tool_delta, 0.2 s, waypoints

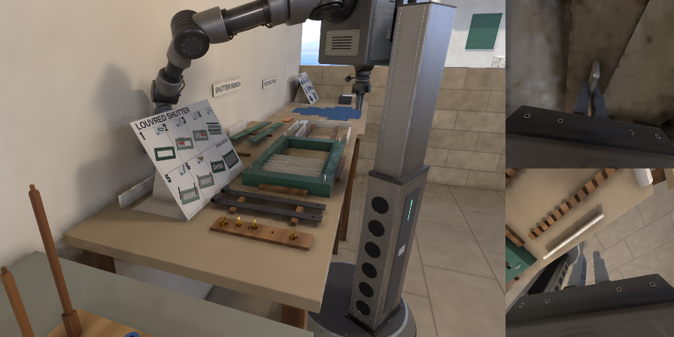R 533 284 1557, 0 100 0, 66 0 75, 15. L -327 415 987, -12 97 -23, 94 4 -35, 7. Base. Camera 446, 0 37 93, 100 0 0

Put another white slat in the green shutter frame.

R500500500500500500500 L499499495500500500493 B500500500
